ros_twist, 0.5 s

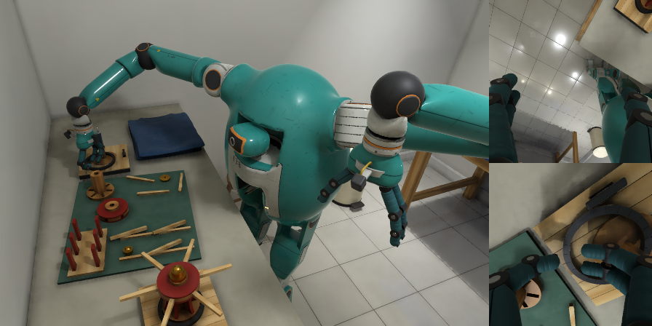R 348 -585 45, 1 -1 -100, -86 -52 0, 24, tips 0 -21 129, 12 20 131, -12 20 131. L 271 368 367, 0 0 -100, 0 -100 0, 126, tips 0 75 145, 12 -74 147, -12 -74 147. Base. Camera 769 502 792, -63 -53 -57, -66 75 4

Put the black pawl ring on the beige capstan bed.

right_twist: {linear: {x: 0.054, y: 0.032, z: 0.002}, angular: {x: -0.02, y: -0.01, z: 0.02}}
right_gripper: {position: 0.024}
right_thumb: {thumb_x: 0.000, thumb_y: 0.000, thumb_z: 0.000}
right_index: {index_x: 0.000, index_y: 0.000, index_z: 0.000}
right_middle: {middle_x: 0.000, middle_y: 0.000, middle_z: 0.000}
left_twist: {linear: {x: 0.000, y: 0.000, z: 0.000}, angular: {x: 0.00, y: 0.00, z: 0.00}}
left_gripper: {position: 0.126}
left_thumb: {thumb_x: 0.000, thumb_y: 0.000, thumb_z: 0.000}
left_index: {index_x: 0.000, index_y: 0.000, index_z: 0.000}
left_middle: {middle_x: 0.000, middle_y: 0.000, middle_z: 0.000}
cmd_vel: {linear: {x: 0.000, y: 0.000}, angular: {z: 0.000}}
